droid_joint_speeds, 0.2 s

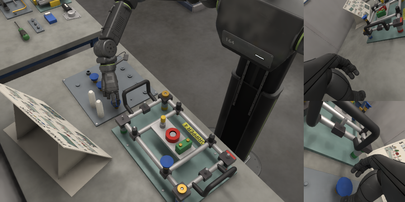R joints 44 76 -72 98 107 -37 -53, 442 -332 61, 0 0 -100, 56 83 0, 50, tips 12 8 105, 20 71 106, 5 71 106, -8 34 55, -18 33 50. L joints 118 91 -122 82 124 -69 -66, 435 507 235, 0 0 -100, -64 77 0, 32, tips 12 -17 104, 20 -61 106, 5 -62 105, -8 -34 55, -18 -33 50. Torso joints 831. Base. Camera 891 315 943, -47 -46 -76, -71 70 1

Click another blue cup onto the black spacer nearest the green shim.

[-0.07, -0.07, -0.01, -0.11, 0.03, 0.05, -0.10, 0.37, 0.000, 0.000, 0.000, 0.000, 0.000, 0.000, 0.000, 0.000, 0.000, 0.000, 0.000, 0.000, 0.000, 0.000, 0.000, 0.00, 0.00, 0.00, 0.00, 0.00, 0.00, 0.00, 0.60, 0.000, 0.000, 0.000, 0.000, 0.000, 0.000, 0.000, 0.000, 0.000, 0.000, 0.000, 0.000, 0.000, 0.000, 0.000, 0.000, 0.000, 0.000, 0.00]
